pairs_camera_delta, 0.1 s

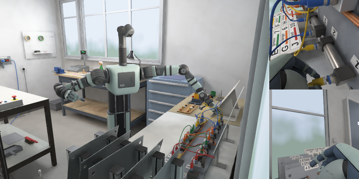R -297 56 1049, 89 45 -13, -3 -22 -98, 17, tips 13 19 105, 13 60 105, 6 36 62, -8 33 56. L 650 201 1410, 71 69 -12, 26 -10 96, 1, tips 5 -32 103, 13 -54 106, 5 -37 53, -8 -36 47. Base. Camera 632, -1 -97 -25

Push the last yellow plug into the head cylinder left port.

R: position x=-1 y=+0 z=+1 rotation rx=+0.1 ry=+0.0 rz=+0.0 thumb thumb_x=+0 thumb_y=+0 thumb_z=+0 index index_x=+0 index_y=+1 index_z=+0 middle middle_x=+0 middle_y=+0 middle_z=+0 ring ring_x=+0 ring_y=+0 ring_z=+0 | L: position x=+0 y=+0 z=+0 rotation rx=+0.1 ry=+0.0 rz=-0.1 grip=-1 thumb thumb_x=+1 thumb_y=+0 thumb_z=+0 index index_x=+0 index_y=+0 index_z=-1 middle middle_x=+0 middle_y=+0 middle_z=+0 ring ring_x=+0 ring_y=+0 ring_z=+0 | base forward=+0 left=+0 turn_left=+0.0
